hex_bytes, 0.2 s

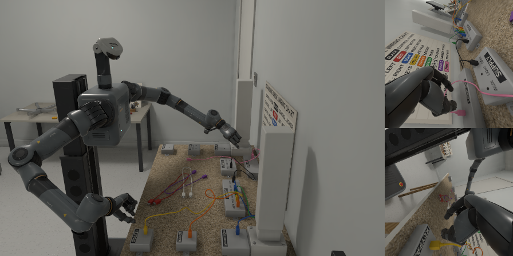R -231 708 986, 58 79 20, -3 -22 97, 11, tips 17 27 123, 25 66 125, 6 44 75, -13 40 66. L 252 681 1615, 62 78 -1, -28 23 93, 11, tips 16 -27 124, 25 -65 125, 6 -44 75, -13 -40 67. Base. Camera 808, 0 34 94, 100 0 0

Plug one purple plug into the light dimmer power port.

7DF8457E981199176BE248008008008008008008008008008008008008317FB78F79E9518CFE34800800800800800800800800800800800800800800800
